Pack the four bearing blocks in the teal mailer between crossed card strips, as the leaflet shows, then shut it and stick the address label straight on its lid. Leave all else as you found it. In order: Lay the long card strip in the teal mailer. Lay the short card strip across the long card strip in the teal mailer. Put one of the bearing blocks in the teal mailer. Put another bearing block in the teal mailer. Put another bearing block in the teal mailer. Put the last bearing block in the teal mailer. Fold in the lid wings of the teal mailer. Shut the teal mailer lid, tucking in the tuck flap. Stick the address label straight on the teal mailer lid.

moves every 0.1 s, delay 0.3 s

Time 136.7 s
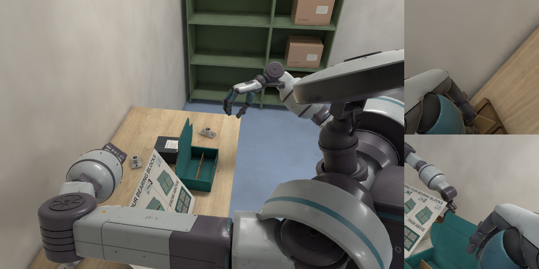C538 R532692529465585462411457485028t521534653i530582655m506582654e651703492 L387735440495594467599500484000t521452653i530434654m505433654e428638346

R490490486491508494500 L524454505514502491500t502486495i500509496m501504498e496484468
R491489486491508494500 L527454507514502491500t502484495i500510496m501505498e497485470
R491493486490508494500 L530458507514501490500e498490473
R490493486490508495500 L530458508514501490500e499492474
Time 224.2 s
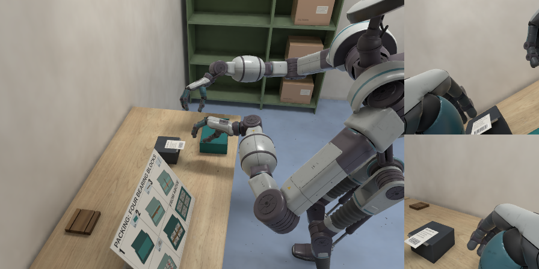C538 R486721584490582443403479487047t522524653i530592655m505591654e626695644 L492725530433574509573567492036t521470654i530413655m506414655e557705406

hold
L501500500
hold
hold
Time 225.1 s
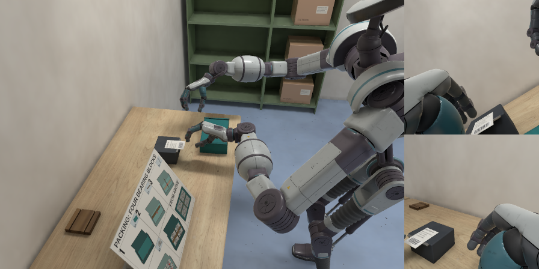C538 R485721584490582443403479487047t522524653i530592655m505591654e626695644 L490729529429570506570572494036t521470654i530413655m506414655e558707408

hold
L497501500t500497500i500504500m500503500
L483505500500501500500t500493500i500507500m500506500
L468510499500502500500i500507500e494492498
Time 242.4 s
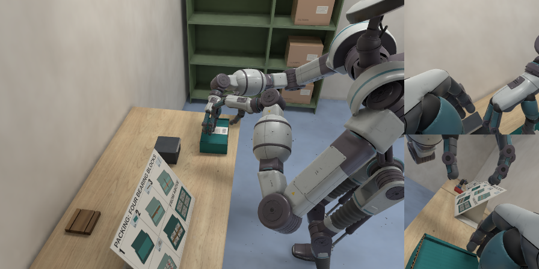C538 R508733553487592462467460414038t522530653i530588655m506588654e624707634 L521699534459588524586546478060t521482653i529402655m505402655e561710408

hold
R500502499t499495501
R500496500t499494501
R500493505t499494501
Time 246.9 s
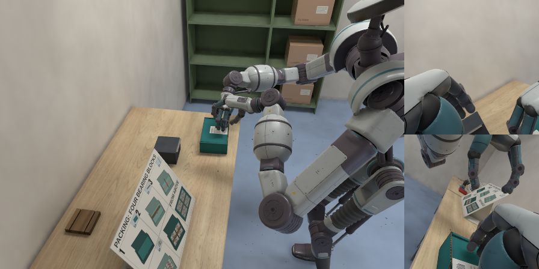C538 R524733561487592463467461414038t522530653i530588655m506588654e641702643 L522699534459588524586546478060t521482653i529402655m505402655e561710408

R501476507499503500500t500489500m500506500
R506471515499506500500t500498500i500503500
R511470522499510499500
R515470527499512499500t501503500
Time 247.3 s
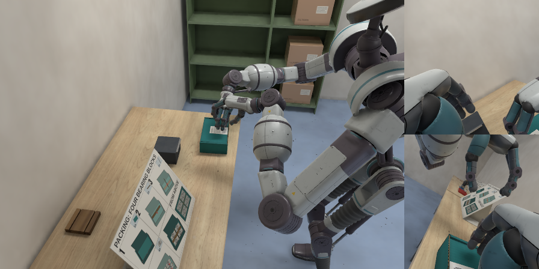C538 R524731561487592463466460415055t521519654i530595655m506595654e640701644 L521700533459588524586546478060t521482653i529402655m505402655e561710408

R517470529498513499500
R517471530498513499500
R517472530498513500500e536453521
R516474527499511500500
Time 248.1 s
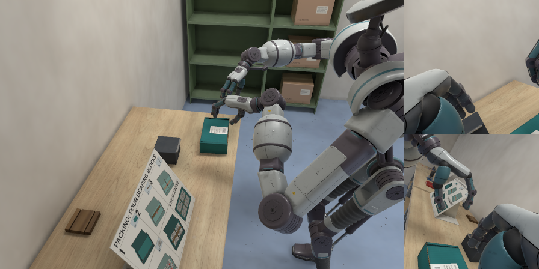C538 R535704584476591466439459432060t522517654i530598655m506598654e668666663 L521699534459588524586546478060t521482653i529402655m505402655e561710408

hold
hold
hold
hold
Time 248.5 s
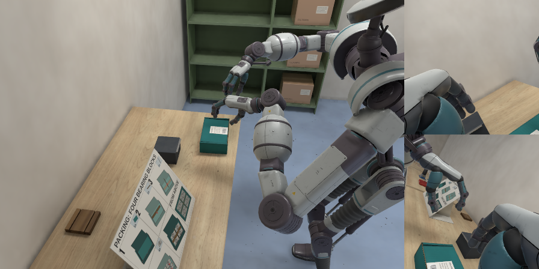C538 R537701587476591466437459435060t522517654i530598655m506598654e669663664 L521699533459588524586546478060t521482653i529402655m505402655e561710408

hold
hold
hold
hold
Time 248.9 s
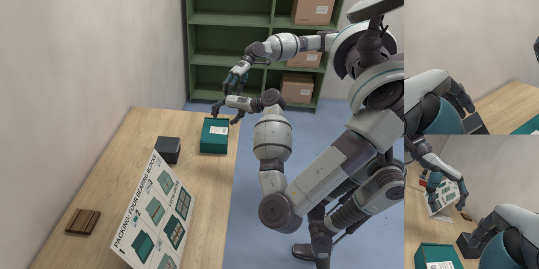C538 R537701587476591466437459434060t522517654i530598655m506598654e669663664 L521699534459588524586546478060t521482653i529402655m505402655e561710408

hold
hold
hold
hold
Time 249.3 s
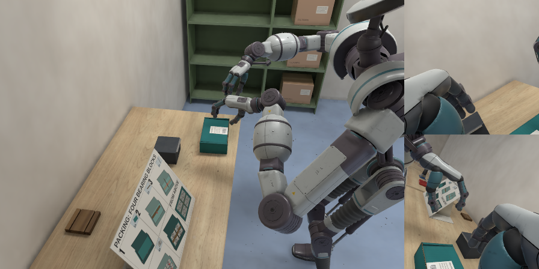C538 R537701587476591466437459434060t522517654i530598655m506598654e669663664 L521699534459588524586546478060t521482653i529402655m505402655e561710408

hold
hold
hold
hold
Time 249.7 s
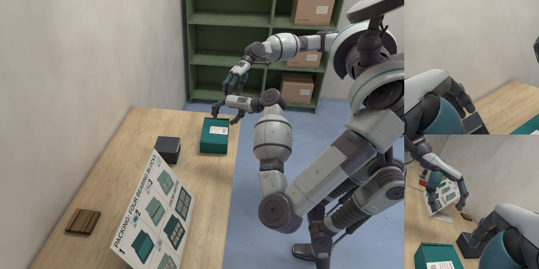C538 R537701587476591466437459434060t522517654i530598655m506598654e669663664 L521699534459588524586546478060t521482653i529402655m505402655e561710408

done
